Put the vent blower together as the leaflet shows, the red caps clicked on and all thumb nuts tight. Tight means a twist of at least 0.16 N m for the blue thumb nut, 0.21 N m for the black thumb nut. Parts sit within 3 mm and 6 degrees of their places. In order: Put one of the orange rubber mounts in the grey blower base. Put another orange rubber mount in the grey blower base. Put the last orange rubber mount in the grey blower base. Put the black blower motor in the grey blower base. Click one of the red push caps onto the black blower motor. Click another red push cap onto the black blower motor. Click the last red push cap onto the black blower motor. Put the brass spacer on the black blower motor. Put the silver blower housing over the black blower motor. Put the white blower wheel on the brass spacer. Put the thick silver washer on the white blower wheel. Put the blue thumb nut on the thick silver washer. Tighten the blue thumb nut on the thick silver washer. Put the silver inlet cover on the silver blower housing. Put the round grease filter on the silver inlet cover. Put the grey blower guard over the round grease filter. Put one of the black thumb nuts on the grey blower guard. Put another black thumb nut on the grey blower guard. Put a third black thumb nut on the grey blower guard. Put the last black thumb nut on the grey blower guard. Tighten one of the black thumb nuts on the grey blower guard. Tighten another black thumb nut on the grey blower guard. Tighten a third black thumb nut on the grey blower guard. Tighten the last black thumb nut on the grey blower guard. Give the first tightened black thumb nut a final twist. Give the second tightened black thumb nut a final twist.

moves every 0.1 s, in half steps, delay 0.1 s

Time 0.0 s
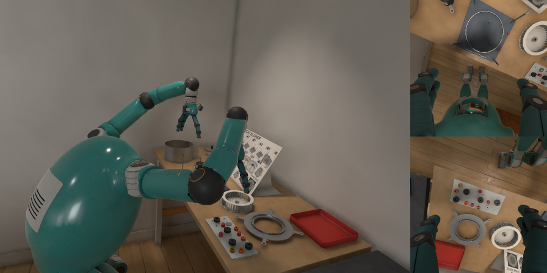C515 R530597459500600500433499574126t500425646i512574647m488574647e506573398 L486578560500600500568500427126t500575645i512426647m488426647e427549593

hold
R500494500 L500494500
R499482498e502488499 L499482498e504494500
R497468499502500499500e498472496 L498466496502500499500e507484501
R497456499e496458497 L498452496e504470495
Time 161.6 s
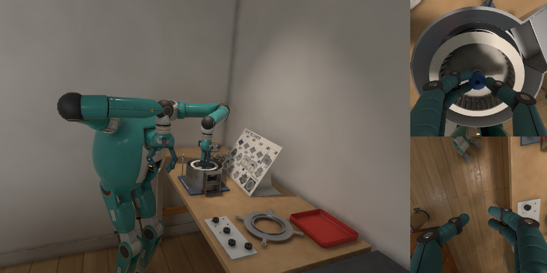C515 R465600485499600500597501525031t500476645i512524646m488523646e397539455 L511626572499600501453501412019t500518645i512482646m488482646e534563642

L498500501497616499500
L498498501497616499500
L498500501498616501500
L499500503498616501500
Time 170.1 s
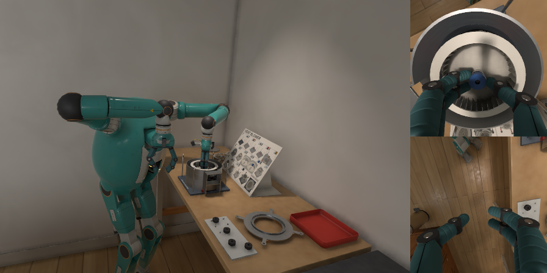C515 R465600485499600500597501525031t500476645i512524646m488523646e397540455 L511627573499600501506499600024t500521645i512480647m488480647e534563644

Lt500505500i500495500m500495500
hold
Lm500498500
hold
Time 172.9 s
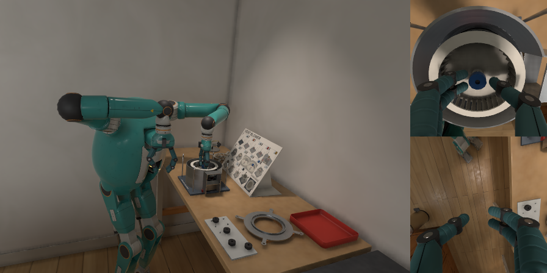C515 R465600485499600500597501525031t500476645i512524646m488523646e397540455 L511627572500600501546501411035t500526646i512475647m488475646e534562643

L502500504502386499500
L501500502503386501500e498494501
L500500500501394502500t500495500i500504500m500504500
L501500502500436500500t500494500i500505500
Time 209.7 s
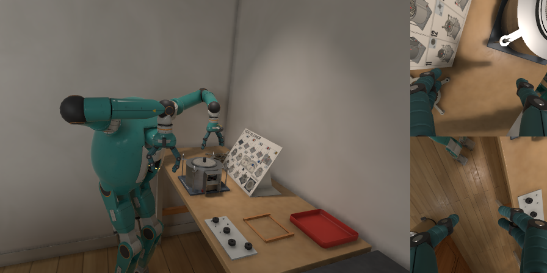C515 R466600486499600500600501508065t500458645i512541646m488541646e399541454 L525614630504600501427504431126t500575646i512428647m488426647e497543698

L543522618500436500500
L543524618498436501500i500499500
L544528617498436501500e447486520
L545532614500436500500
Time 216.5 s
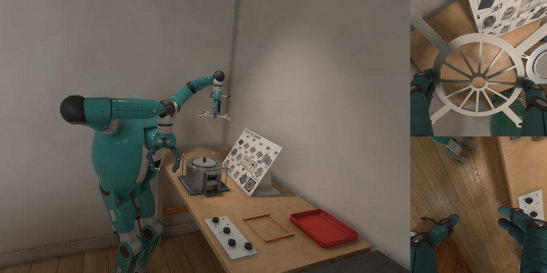C515 R466600486499600499600501508065t500458645i512541646m488541646e399541454 L523566645501600501480501402126t500581642i512421644m488421644e488537701

L478474435499522503500t500488505i500509503m500508503
L483480441498518501500t500485506i500512504m500510504e554500461
L481478433498522501500t500484506i500513505m500511504e551486451
L477474413498528501500t500483506m500512505e560478433
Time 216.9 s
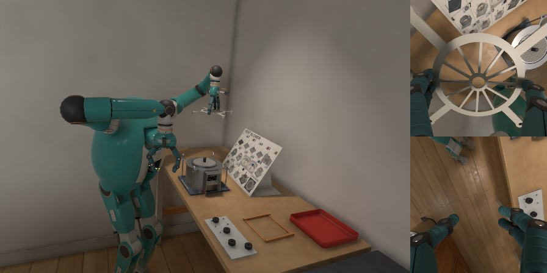C515 R466600486499600499600501509065t500458645i512541646m488541646e399541454 L518560631501600501464501407126t500580642i512422644m488421644e501537692

L479478398501534502500t500484506i500513505e567474412
L481482393501534502500e563476404
L483488392498534501500t500486506i500512505m500511504e551472406
L487492392498536501500t500487505i500510504m500509503e533464411
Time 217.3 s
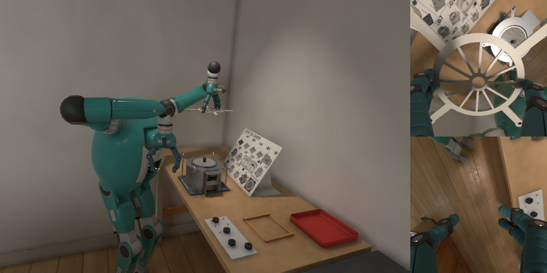C515 R466600486499600499600501508065t500458645i512541646m488541646e399541454 L514556608500600501442501419126t500580642i512422644m488422644e515531671

L492502392498536501500t500489504i500509503m500507502e523464409
L496512392498536501500t500491503i500507502m500505502e520474411
L500526394498536501500t500493503i500506502m500504502e520488411
L502540400497536499500t500491504i500507503m500506503
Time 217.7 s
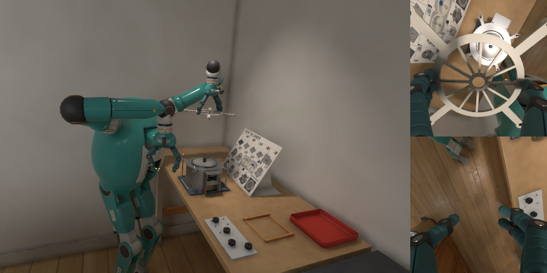C515 R466600486499600499600501508065t500458645i512541646m488541646e399541454 L512557584500600501422500438126t500581642i512422644m488421644e520525651

L506558411497534499500t500488505i500510504m500509503
L507576427498530501500
L507592447498522501500t500487505i500511505m500509504
L505602470497512499500m500509504
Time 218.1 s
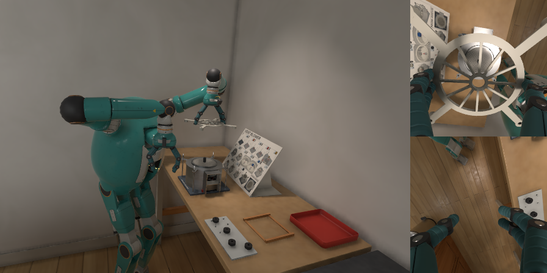C515 R466600486499600499600501508065t500458645i512541646m488541646e399541454 L513569567500600501410500457126t500580642i512422644m488422644e524529638

L502608490497506499500t500486505i500512504m500510504e518546500
L499608498t500488505i500510504m500509504e515544503
L501600502t500490504i500508503m500507503
L501588502t500491504i500507503m500506502
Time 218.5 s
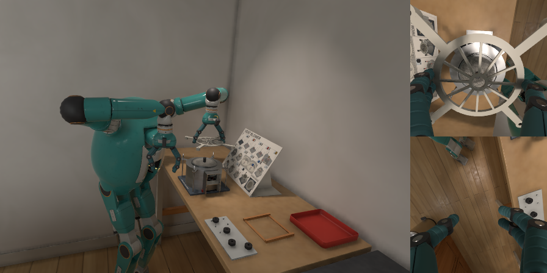C515 R466600486499600499600501508065t500458645i512541646m488541646e399541454 L514595563500600500407500462126t500580642i512422644m488422644e529542636

L500570500t500492504i500506503m500505502e512546501
L500552500t500494503i500505502m500504502e509536500
L500532500m500503502
L500512500t500496501i500504501m500503501
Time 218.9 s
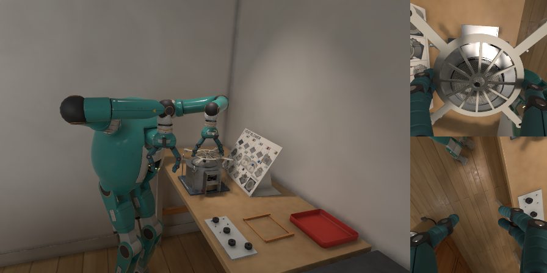C515 R466600486499600500600501508065t500458645i512541646m488541646e399542454 L514609563500600500407500462126t500581643i512421644m488421644e530550636

Li500503501m500502500
Lt500497501
Lt500494503i500505502m500503501
L497500508t500489505i500509504m500507504
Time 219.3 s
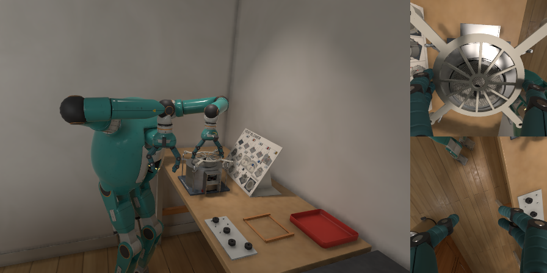C515 R466600486499600499600501508065t500458645i512541646m488541646e399542454 L514610563500600500407500462126t500581642i512421644m488421643e530550636

L493502522t500483507i500513505m500512505
L489502531i500514505
L487504536501498502500t500486505i500512505m500511504
L488506533t500489504i500510504m500508503
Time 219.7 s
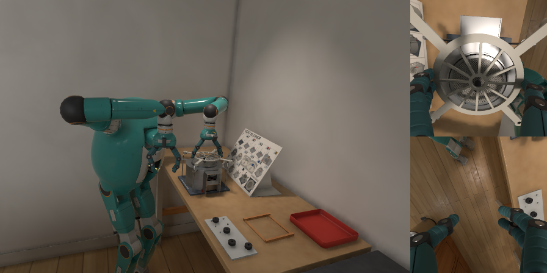C515 R466600486499600500600501508065t500458645i512541646m488541646e399542454 L513610568500600500407500462126t500580643i512422644m488422644e530550641

L490512523t500491503i500508503m500506502
L495512512t500493503i500506503m500505502
L498510505t500494503i500505502m500503502
L501506502t500495502m500503501
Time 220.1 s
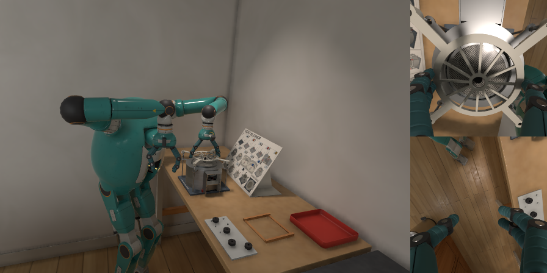C515 R466600486499600500600501508065t500458645i512541646m488541646e399542454 L511612573500600500408500461126t500580642i512422644m488421644e530551644

L500506500t500496502i500504501m500502501
L500510500t500497501i500503501
L500514500
L499518498t500494503i500505502m500504502
